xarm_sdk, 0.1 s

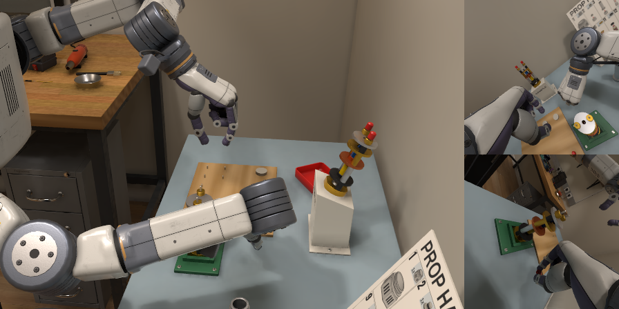R 639 -110 873, 24 30 -92, -60 79 10, 0, tips 15 36 125, 16 58 127, 7 44 68, -10 41 60, -22 40 55. L 561 -40 1046, 2 0 -100, -100 0 -2, 13, tips 15 -27 124, 15 -66 125, 6 -44 74, -10 -41 66, -22 -39 59. Base. Camera 677 -840 1475, -9 86 -50, 99 11 1
right.set_servo_cartesian([639.0, -110.2, 873.1, 173.6, 21.9, -145.3])
right.set_gripper_position(0)
right.move_thumb(14.6, 36.0, 124.9)
right.move_index(15.6, 57.6, 126.9)
right.move_middle(6.6, 44.1, 67.5)
right.move_ring(-9.6, 41.3, 60.5)
right.move_little(-21.5, 40.3, 54.6)
left.set_servo_cartesian([560.6, -40.1, 1045.9, -178.9, 0.1, -90.2])
left.set_gripper_position(111)
left.move_thumb(15.2, -27.3, 123.9)
left.move_index(15.5, -66.2, 125.2)
left.move_middle(6.1, -43.6, 74.1)
left.move_ring(-10.3, -40.6, 66.2)
left.move_little(-21.5, -39.4, 59.2)
base.move(0.0, 0.0, 0.0)

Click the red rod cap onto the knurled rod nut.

right.set_servo_cartesian([643.3, -106.9, 865.7, 176.9, 27.6, -138.7])
right.move_thumb(16.1, 43.3, 122.9)
right.move_index(16.8, 48.8, 124.0)
right.move_middle(6.6, 44.4, 66.9)
right.move_ring(-9.7, 41.4, 60.6)
right.move_little(-21.2, 40.3, 54.7)
left.set_servo_cartesian([560.5, -40.4, 1045.9, -178.9, 0.1, -90.2])
left.set_gripper_position(110)
left.move_thumb(15.8, -28.1, 123.5)
left.move_index(15.4, -66.0, 124.8)
left.move_middle(6.0, -43.0, 73.9)
left.move_ring(-10.3, -40.7, 65.9)
left.move_little(-21.1, -39.0, 58.9)
base.move(-0.1, 0.0, 0.0)
